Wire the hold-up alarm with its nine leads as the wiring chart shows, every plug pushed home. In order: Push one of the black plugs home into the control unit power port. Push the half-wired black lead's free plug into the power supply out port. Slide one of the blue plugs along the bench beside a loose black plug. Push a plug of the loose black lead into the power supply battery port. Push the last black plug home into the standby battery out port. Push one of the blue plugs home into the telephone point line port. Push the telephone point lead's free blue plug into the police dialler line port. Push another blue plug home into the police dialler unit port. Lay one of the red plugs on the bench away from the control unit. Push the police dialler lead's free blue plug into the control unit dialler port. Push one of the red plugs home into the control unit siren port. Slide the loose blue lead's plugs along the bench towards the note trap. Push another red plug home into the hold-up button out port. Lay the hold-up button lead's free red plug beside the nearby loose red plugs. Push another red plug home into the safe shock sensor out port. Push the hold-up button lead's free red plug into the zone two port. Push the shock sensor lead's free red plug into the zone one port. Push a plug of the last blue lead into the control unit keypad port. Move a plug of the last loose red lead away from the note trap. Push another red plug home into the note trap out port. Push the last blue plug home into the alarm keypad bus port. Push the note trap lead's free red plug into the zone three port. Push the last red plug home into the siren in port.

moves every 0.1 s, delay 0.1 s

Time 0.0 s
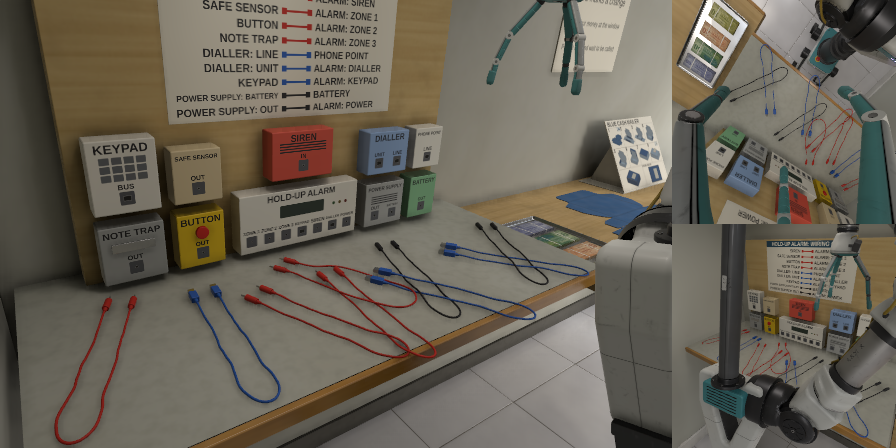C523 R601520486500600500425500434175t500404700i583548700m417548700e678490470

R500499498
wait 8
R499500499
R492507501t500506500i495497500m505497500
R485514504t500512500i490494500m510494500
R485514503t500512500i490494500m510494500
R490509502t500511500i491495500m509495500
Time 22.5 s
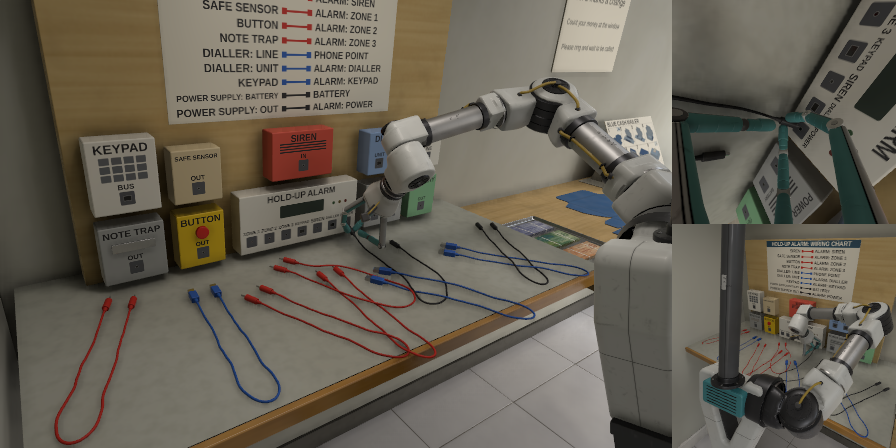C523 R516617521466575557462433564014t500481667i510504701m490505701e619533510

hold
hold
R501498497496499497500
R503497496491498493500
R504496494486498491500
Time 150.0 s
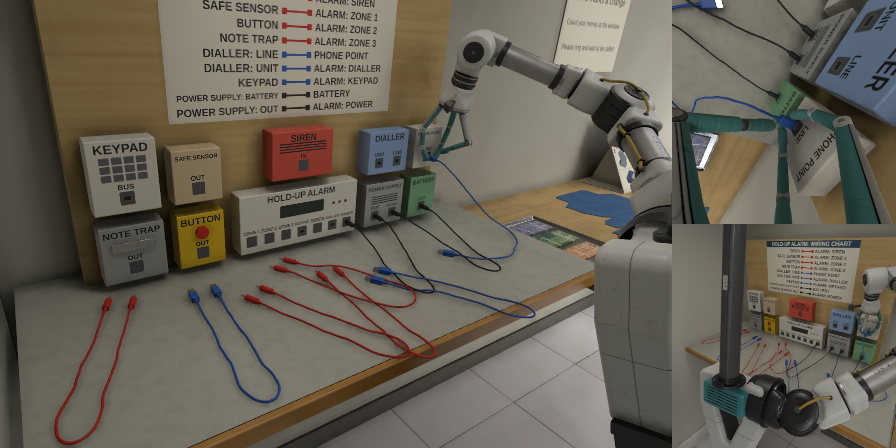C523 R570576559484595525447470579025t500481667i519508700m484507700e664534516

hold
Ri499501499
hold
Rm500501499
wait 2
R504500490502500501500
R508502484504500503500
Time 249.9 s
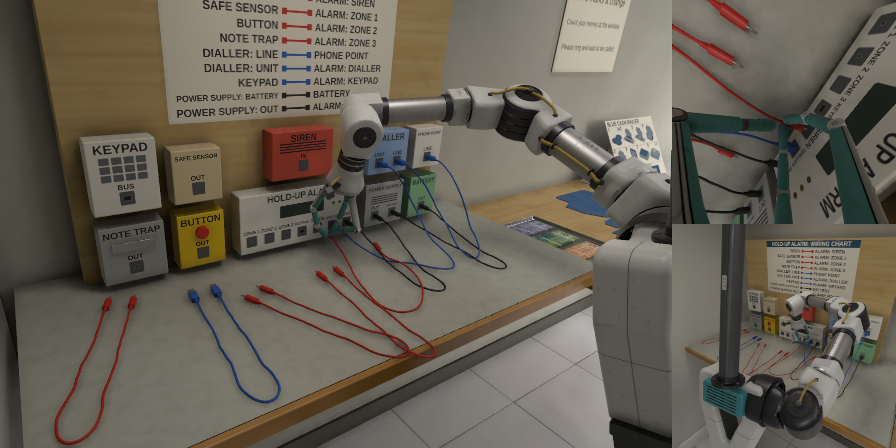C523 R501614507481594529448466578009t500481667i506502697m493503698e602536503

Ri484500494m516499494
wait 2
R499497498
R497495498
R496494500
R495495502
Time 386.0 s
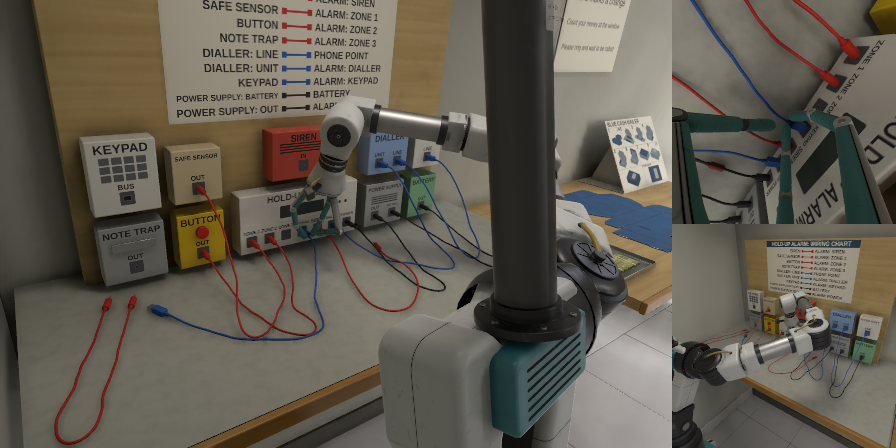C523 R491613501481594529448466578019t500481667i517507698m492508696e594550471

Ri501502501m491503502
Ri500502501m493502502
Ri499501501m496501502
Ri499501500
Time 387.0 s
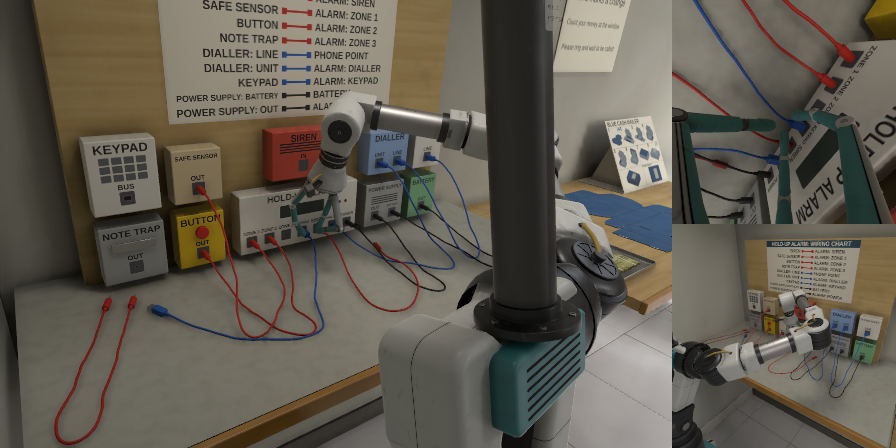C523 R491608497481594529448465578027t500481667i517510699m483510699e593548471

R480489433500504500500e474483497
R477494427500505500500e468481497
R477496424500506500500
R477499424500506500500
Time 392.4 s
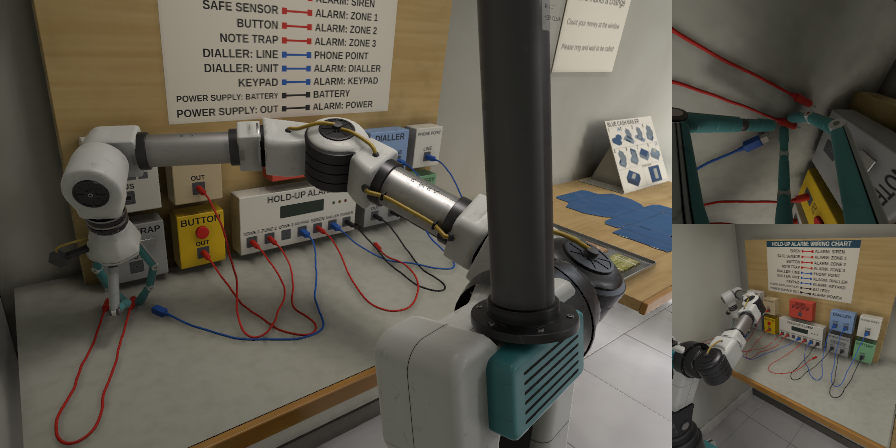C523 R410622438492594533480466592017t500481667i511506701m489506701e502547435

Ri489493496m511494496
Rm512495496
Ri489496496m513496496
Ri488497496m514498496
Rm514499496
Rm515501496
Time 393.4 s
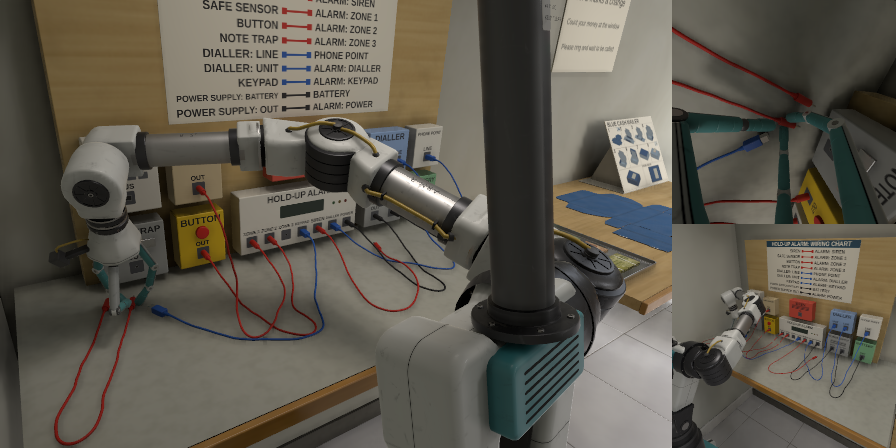C523 R410622438493594533479466592015t500481667i511503700m491506701e502546435

R489461482501490500500
R482465473500487500500
R474476465501485500500
R471492463500484500500
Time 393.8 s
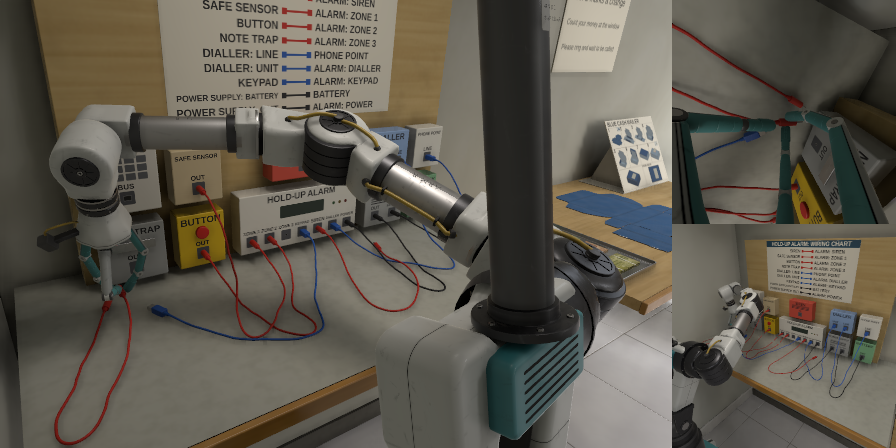C523 R405611432489594532470466589015t500481667i511502700m492508701e500542430

R472510466501484500500
R479523476500485500500
R488530487500486500500
R496528495500489500500
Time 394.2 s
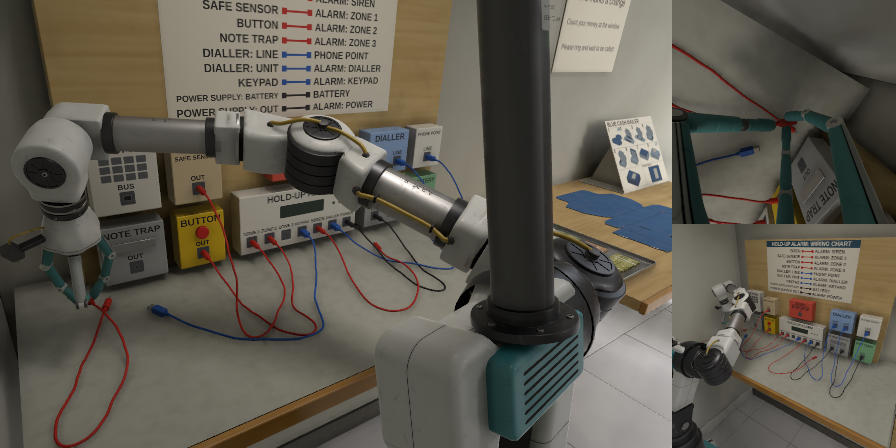C523 R396614423484594530455466582015t500481667i511501700m492509701e495547424

R500524499500492501500
R502516499500496501500
hold
R501503499
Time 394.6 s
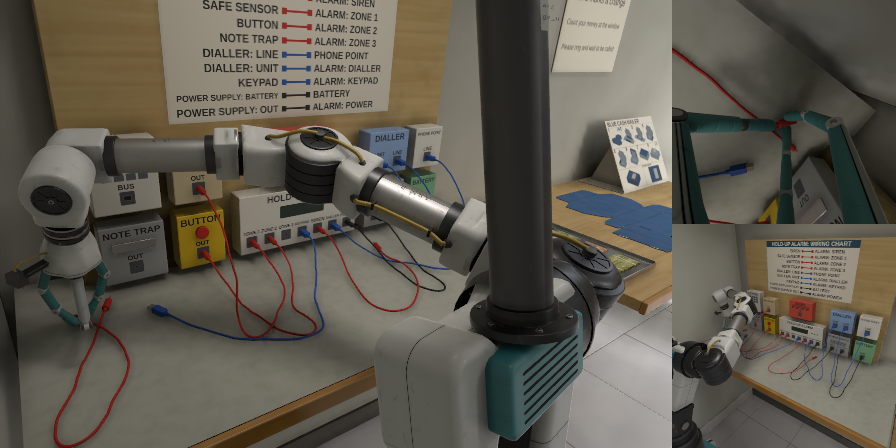C523 R396622422481594529448466578015t500481667i510500700m492510701e496550427

hold
hold
Ri505503499m494503500
Rm495503499
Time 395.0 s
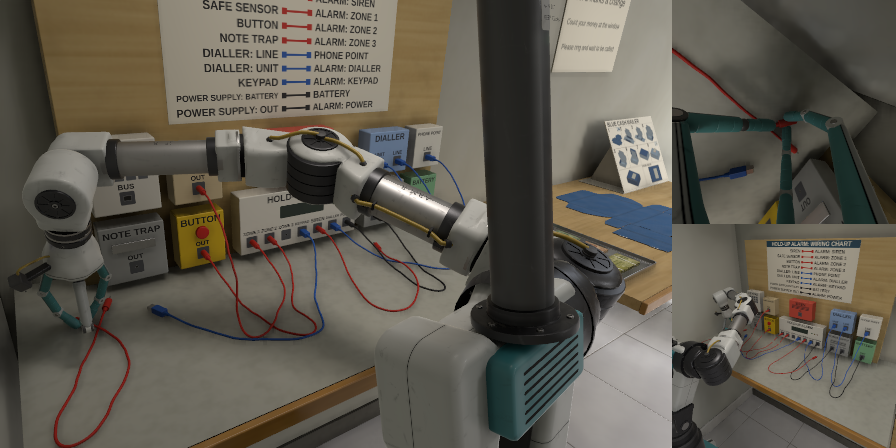C523 R396622422481594529448466578015t500481667i510500700m492510701e496550427

Ri505503499
Ri507504500m495503500
Ri506504501m497501501
Ri503504501m498499500
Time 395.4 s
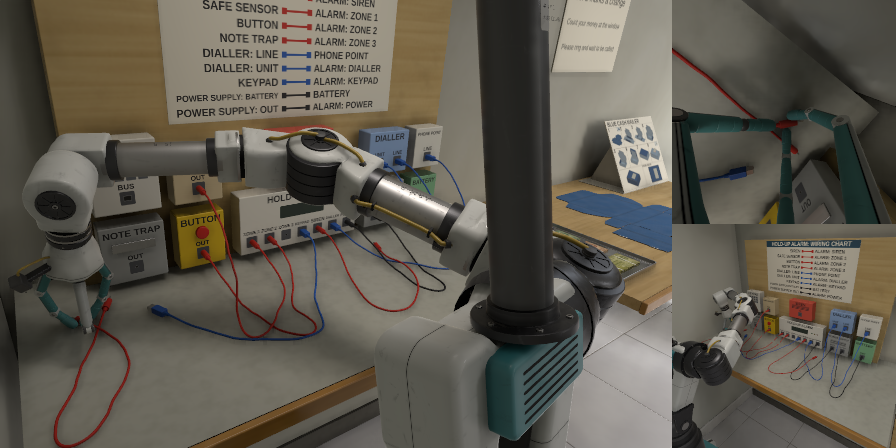C523 R396623422481594529448466578025t500481667i517505699m486513700e496550427

Ri499503501m499497500
Ri498503500m499497499
hold
hold
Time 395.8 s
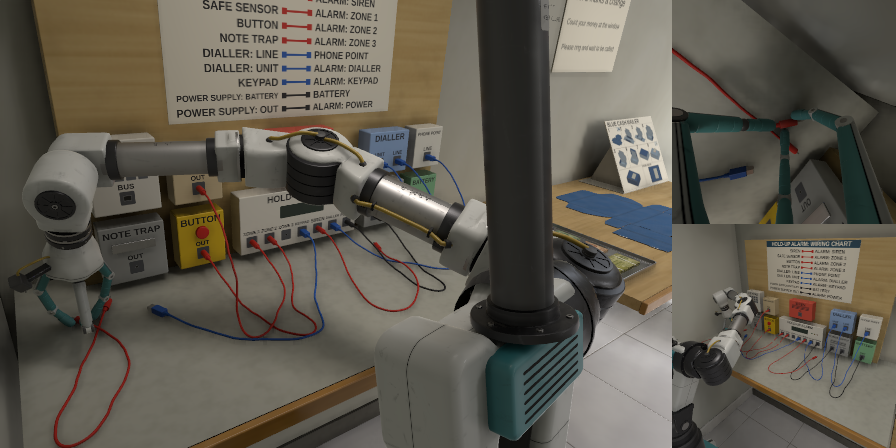C523 R396623422481594529448466578026t500481667i517509699m484510700e496550427

R501486498500504500500m499500500
R502472497500508500500
R504457501500513500500
R507453507500516500500
R509463520500519500500
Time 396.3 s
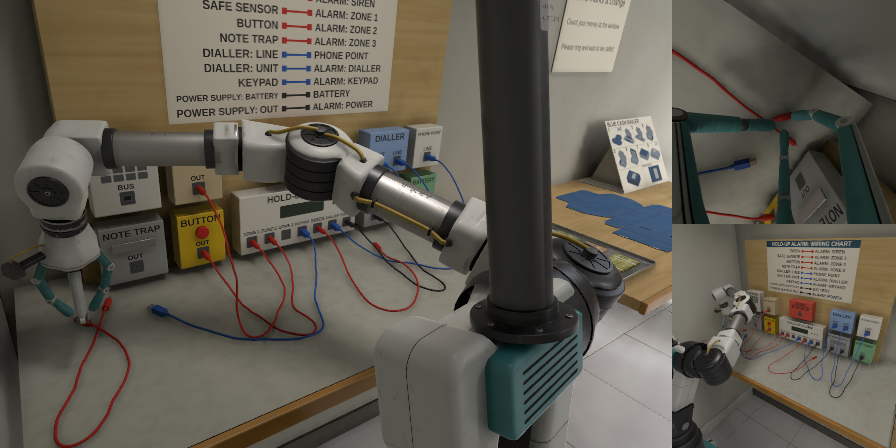C523 R396614422484594530455466583026t500481667i517510699m483510700e495545424

R510478529500519500500
R510491531500517499500
R508497527500514499500
R506499517501510500500
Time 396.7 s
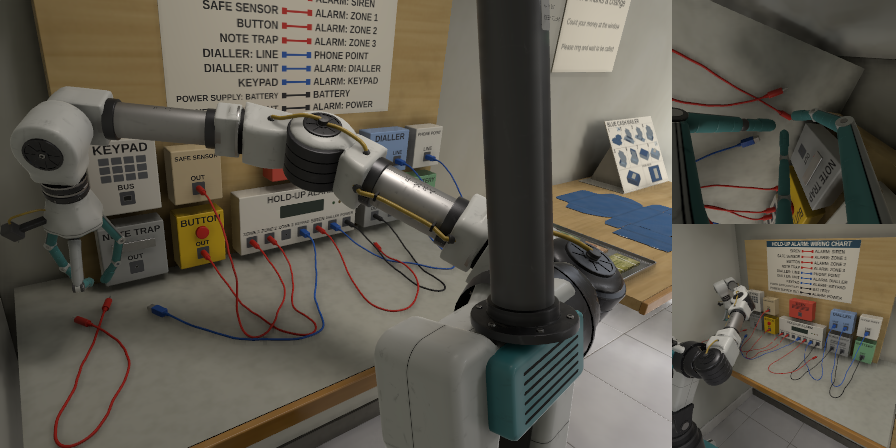C523 R400607431490594532473466590026t500481667i517510699m483510700e496543423

R503499508501505500500
hold
hold
hold
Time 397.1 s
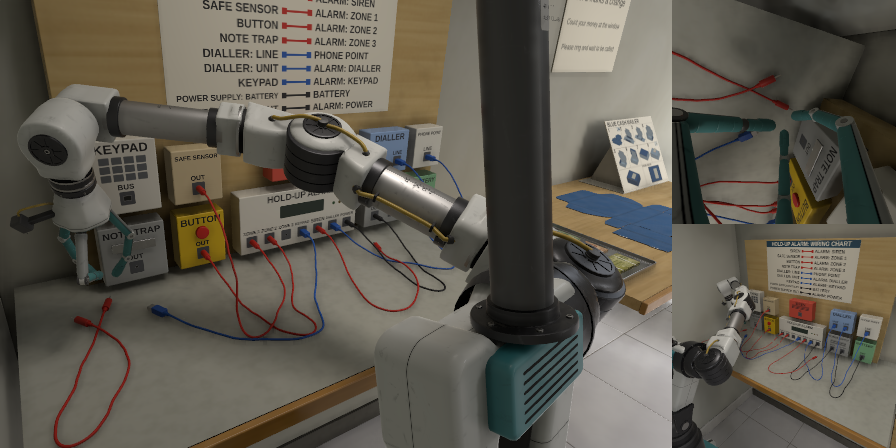C523 R401607434492594533478466591026t500481667i517510699m483510700e496544423

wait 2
R498512499
R496525499500501500500
R495537500
R495538500
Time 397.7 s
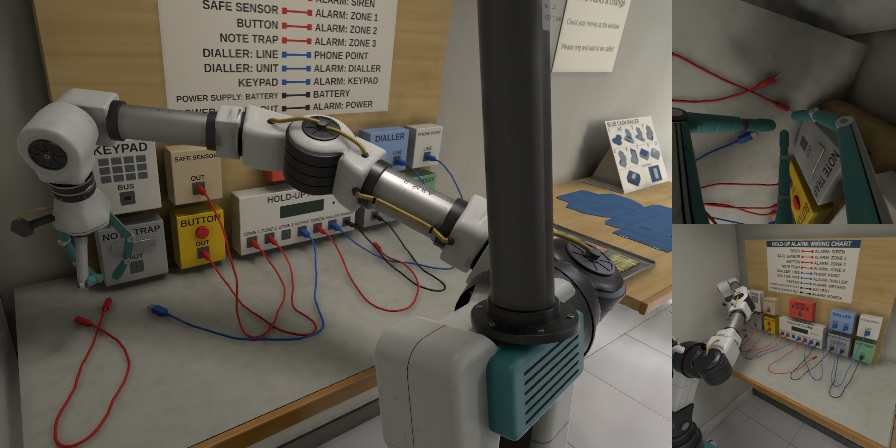C523 R400611435493594533478466591026t500481667i517510699m483510700e494547423

R497532500
R499523499
R500514499
R501506499
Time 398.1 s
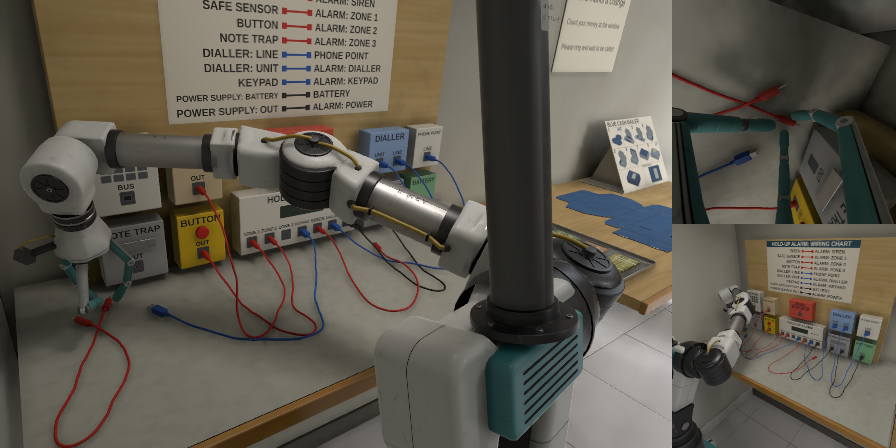C523 R399622435493594533479466592026t500481667i517510699m483510700e493552424

hold
hold
hold
Ri495497501m505496501
hold
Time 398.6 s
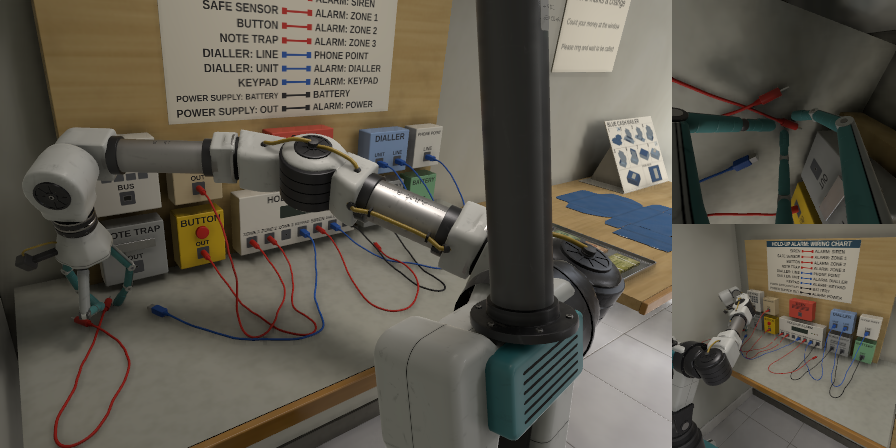C523 R399623435493594533479466592025t500481667i517509700m484510700e494552424

Ri494497500m506496500
Ri492496499m508495499
Ri494497499m508495498
Ri494497499m509495498
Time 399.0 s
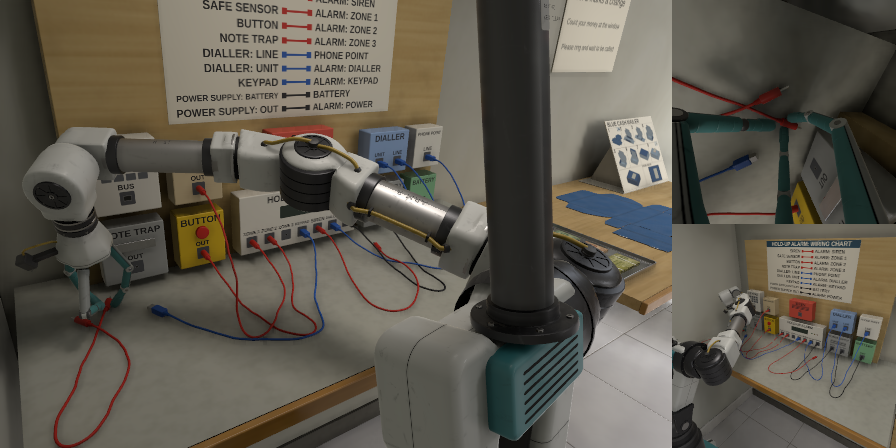C523 R399623435493594533479466592016t500481667i511505700m489506701e494552424

Ri492497498m510494497
Ri490496497m511494496
Ri489497497m512495496
Ri487497496
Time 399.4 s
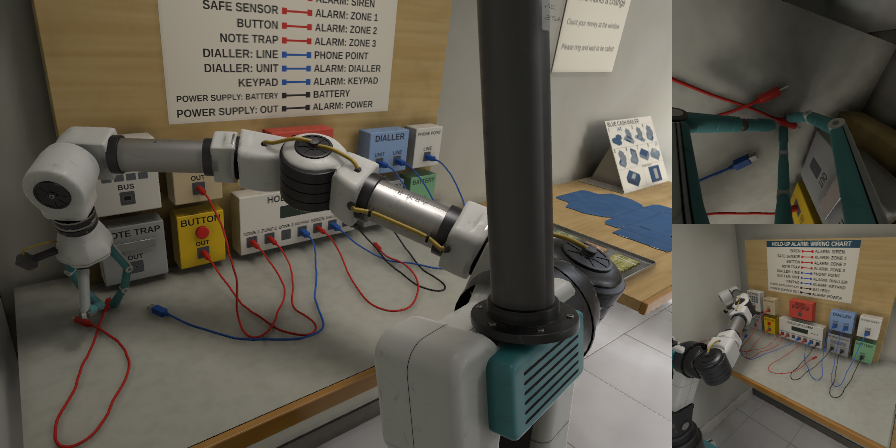C523 R399622435493594533479466592015t500481667i510505700m490505700e494552424

Ri486498496m513497496
Ri486499496
Ri485500496m514498496
hold
R502498499
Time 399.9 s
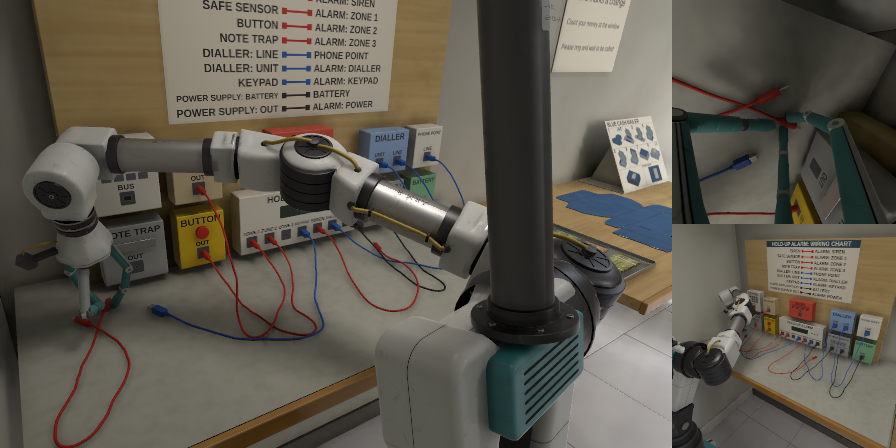C523 R399623435493594533479466592015t500481667i510505700m490505700e494552424

R507489500500498500500
R515481502500495500500e514482516
R526474508500489500500e527476532
R535474514500483500500e538474544
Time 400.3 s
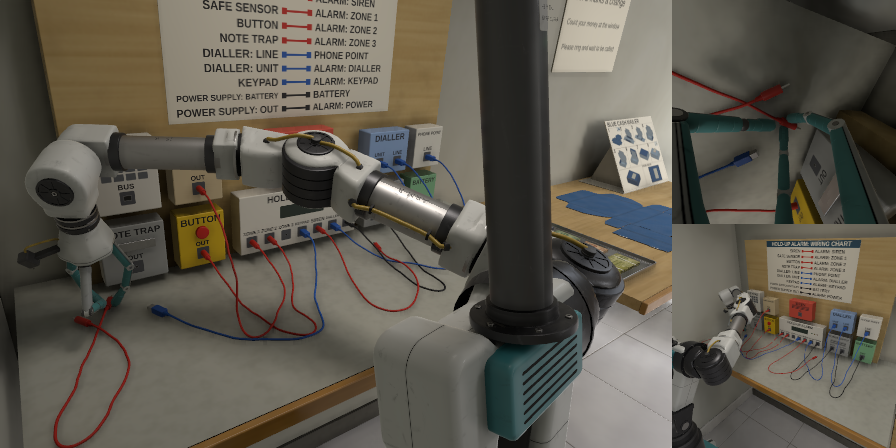C523 R402619435492594533476466591015t500481667i510506701m490505701e498547429

R537479519500479500500
R533485522500479500500
R522490522500481500500
R513495520500485499500
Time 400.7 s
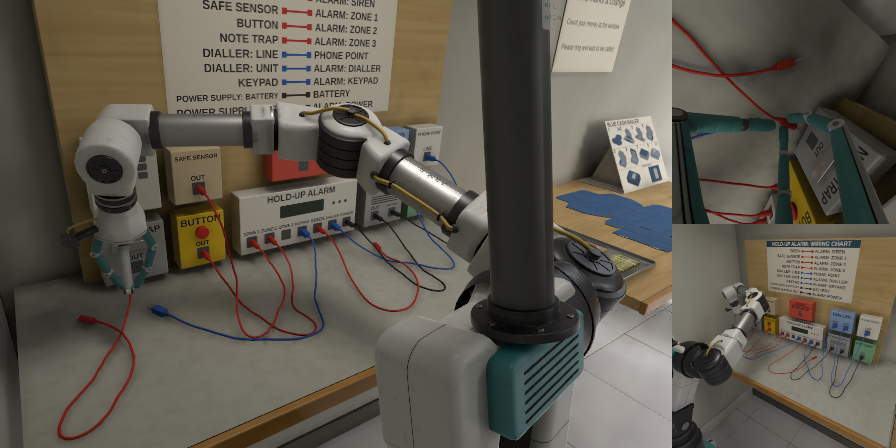C523 R412613441484594531457465583015t500481667i510506701m490505701e512541443

R505498512499490499500
hold
R500499500
hold
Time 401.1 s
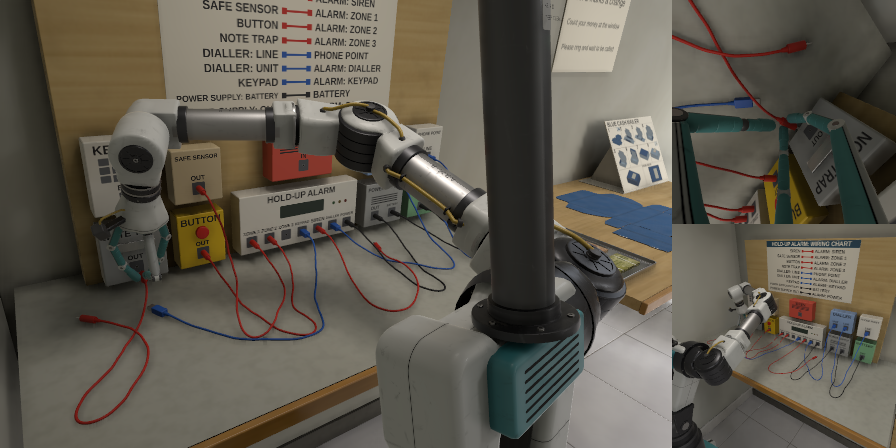C523 R414613445481594528448466578015t500481667i510506701m490505701e515541446

hold
R496500505500496499500
R492500511499491499500
R491500512499491499500
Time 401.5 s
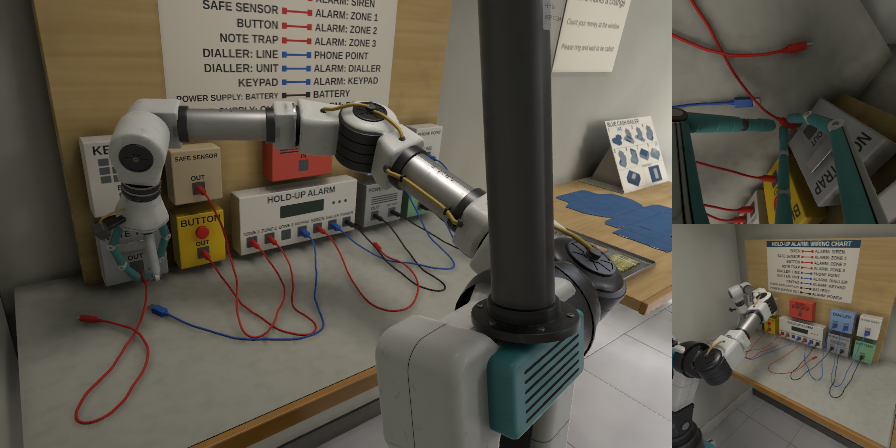C523 R414613446481594528446466577015t500481667i510506701m490505701e514542447

R493500510
R495499506
R495499504
R495499504
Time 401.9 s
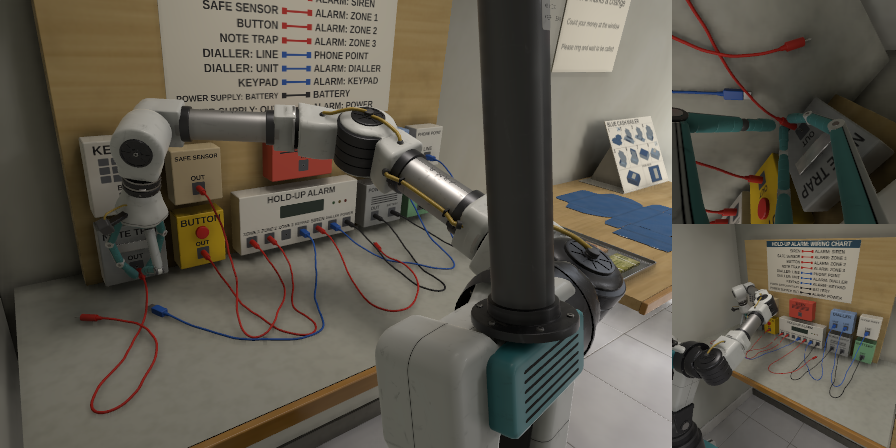C523 R411613449480595525441468574015t500481667i510506701m490505701e514544447

R496499504
R496498505
R496498506
R497498506
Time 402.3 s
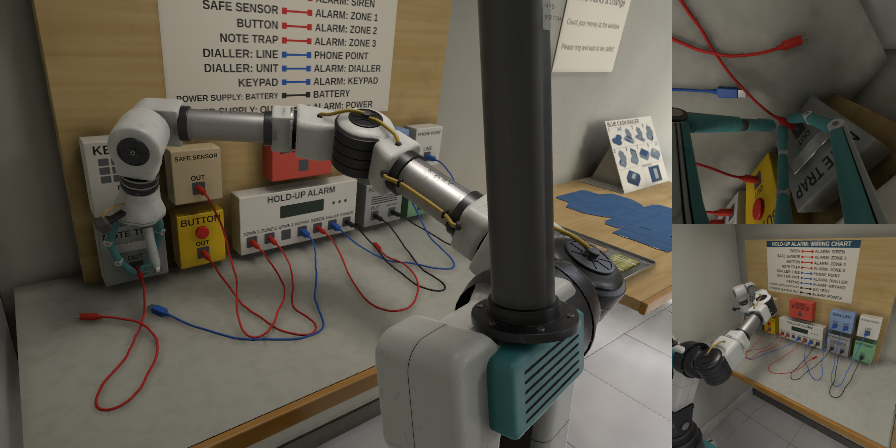C523 R410613451480595525441468574014t500481667i510505701m490503700e513545446

R497498505
hold
hold
hold
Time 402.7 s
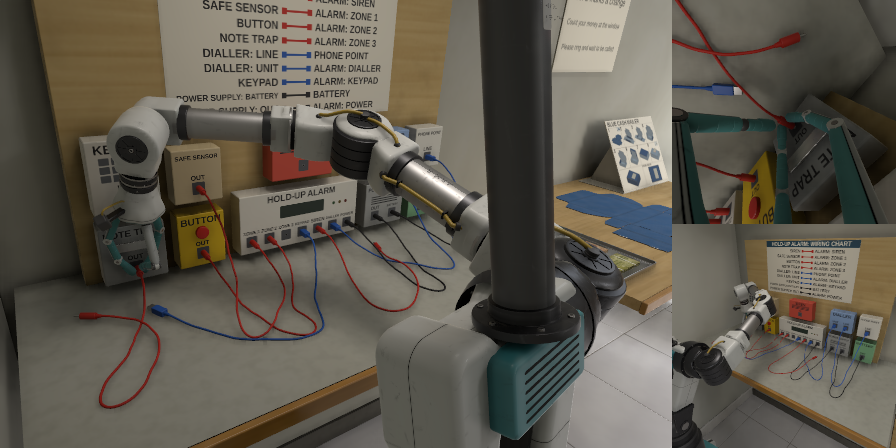C523 R409612452480595525441468574014t500481667i510503700m490501700e513545446

R501499499
R503499496
R503499496
R502499496
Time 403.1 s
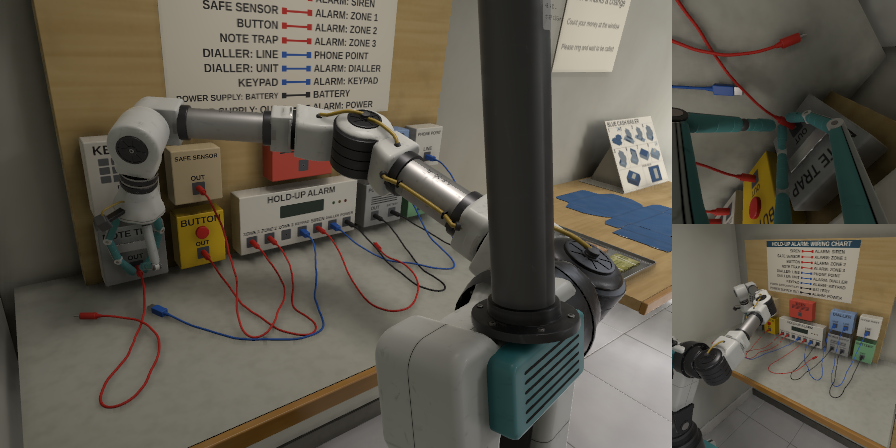C523 R409613452480595525441468574014t500481667i510505701m490503701e513544446

hold
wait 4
R501499497
hold
hold
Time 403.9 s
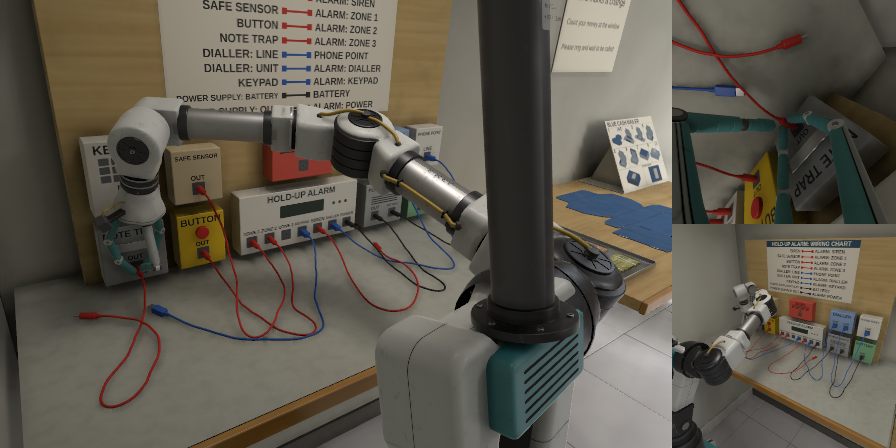C523 R410613451480595526441467574015t500481667i509506701m489505701e513544446

hold
Ri505503500m495503500
Ri506503500m494503500
Ri506503499m495503499
Ri504502500m496502500
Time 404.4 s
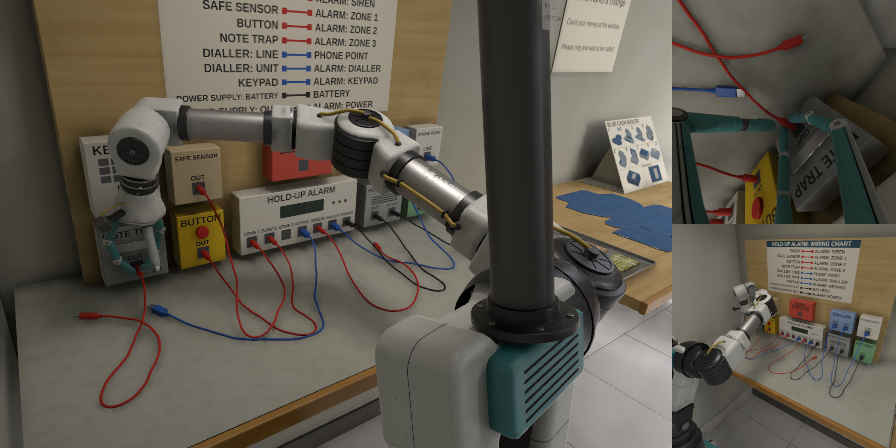C523 R410613451480595526441468574022t500481667i514509701m485507701e513544446

Ri501500499m500501499
hold
hold
Ri500499500
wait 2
R503501493501505501500
R506503488502509501500
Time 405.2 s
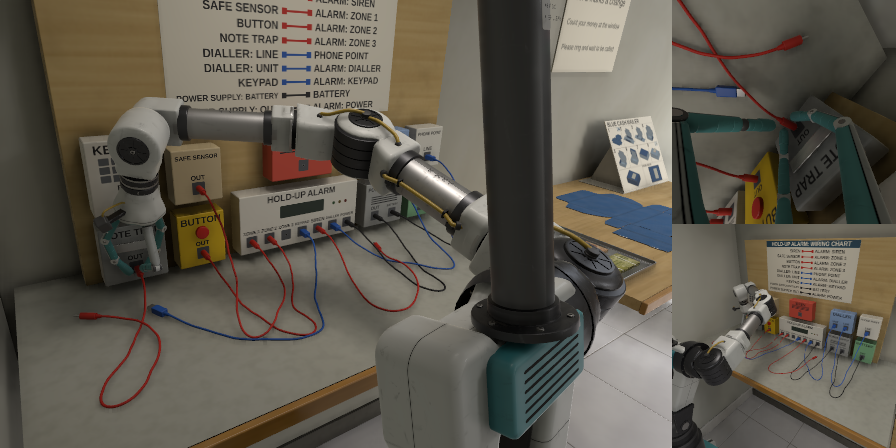C523 R410613451480595526441467574024t500481667i515509700m485509700e513544446

R506502487502509501500
R504501491
hold
hold
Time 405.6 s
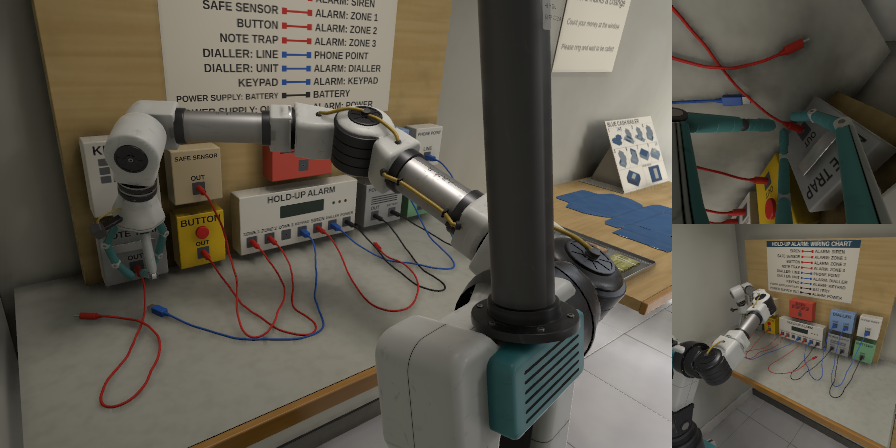C523 R411614448481594529448466578024t500481667i515509700m485509700e513543446

hold
Ri493496500m507496500
Ri490494497m510494497
Ri489494497m511494497
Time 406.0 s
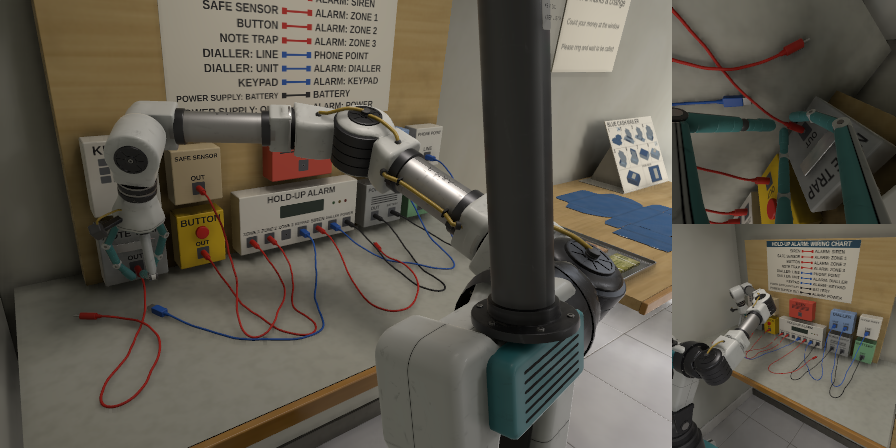C523 R411614448481594529448466578015t500481667i510505699m490505699e513543446

Ri491495497m510495497
Ri489494496m511495496
Ri488494495m513495495
Ri487495495m514496495
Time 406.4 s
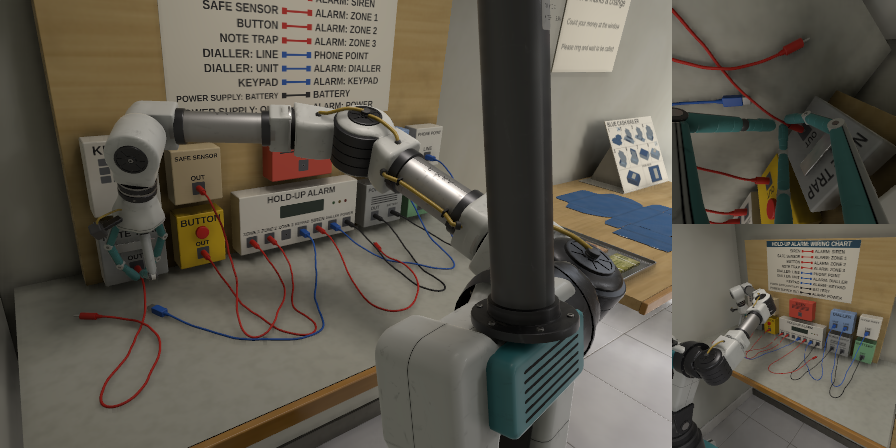C523 R411614448481594529448466578010t500481667i507503698m493503698e513543446

Ri486496495
Ri485497495m515498495
Ri485498494
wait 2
R500498500
R498498503
R496497506
R493497508
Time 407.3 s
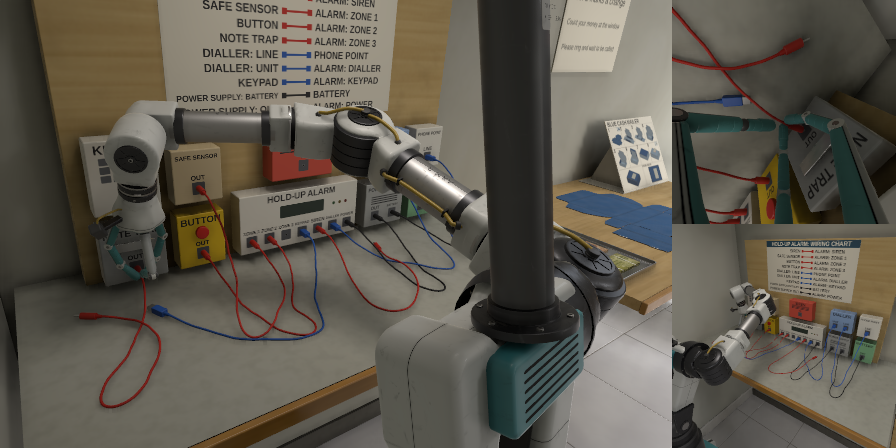C523 R411614448481594529448466578010t500481667i507502698m493502698e513543445

R492497510
R491497512
R490497514i491503499
R490498514i491506500m511506498
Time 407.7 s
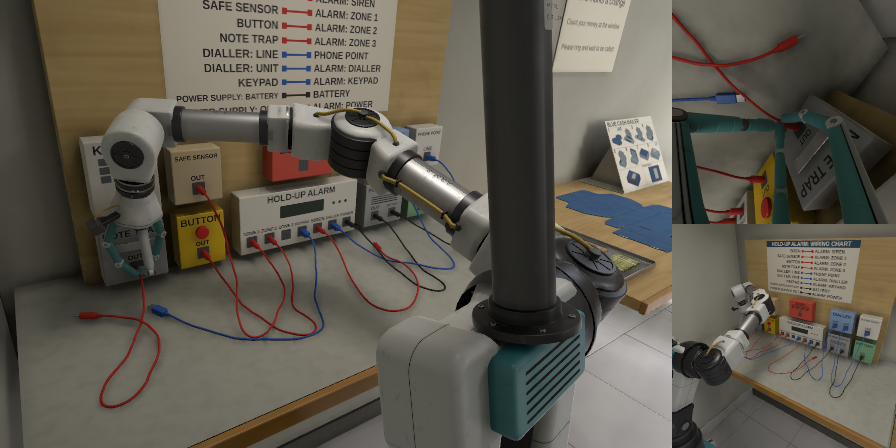C523 R409613450482594528448466578012t500481667i507495696m493494696e511544444

R491499513i493509501m510510499
R493501513i495513502m509514501
R495501512i492510500m513512499
R497500512
